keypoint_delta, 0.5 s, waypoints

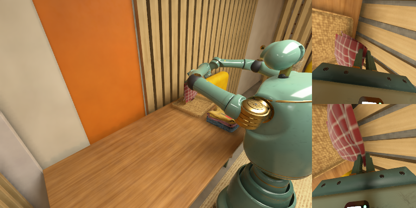R 336 463 1249, -56 69 45, -49 -72 49, 11. L 230 464 1136, -47 68 56, -49 -73 48, 11. Base. Camera 1477, -3 50 87, 100 6 0

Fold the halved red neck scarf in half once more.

R480497519481473521490476512 L480497521490476511482473519 B500500500
